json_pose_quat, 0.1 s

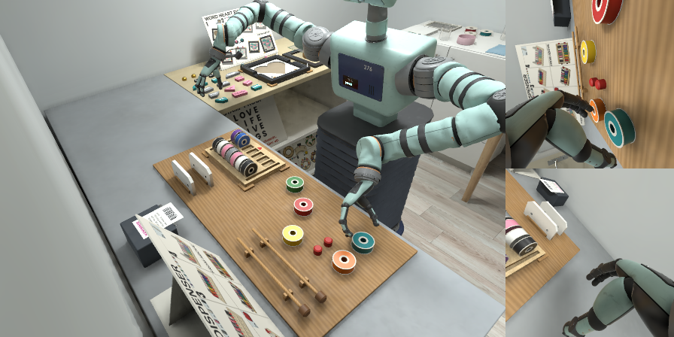R 492 -383 182, 0 0 -100, 100 0 0, 68, tips 13 -1 105, 20 80 105, 6 79 105. L 508 353 65, 18 68 -71, -97 25 0, 68, tips 13 1 105, 20 -80 106, 6 -79 105. Base. Camera 1026 654 704, -44 -65 -62, -80 59 -6
{"right": {"position": [0.492, -0.383, 0.182], "rotation": [0.000, -0.707, -0.707, 0.000], "gripper": 0.068, "thumb": [0.013, -0.001, 0.105], "index": [0.020, 0.080, 0.105], "middle": [0.006, 0.079, 0.105]}, "left": {"position": [0.508, 0.353, 0.065], "rotation": [0.302, -0.565, 0.732, 0.232], "gripper": 0.068, "thumb": [0.013, 0.001, 0.105], "index": [0.020, -0.080, 0.106], "middle": [0.006, -0.079, 0.105]}, "base": [0.000, 0.000, 0.000]}

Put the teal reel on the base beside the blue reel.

{"right": {"position": [0.492, -0.382, 0.182], "middle": [0.006, 0.080, 0.105]}, "left": {"position": [0.508, 0.354, 0.060], "thumb": [0.013, 0.000, 0.105], "index": [0.020, -0.079, 0.106]}}
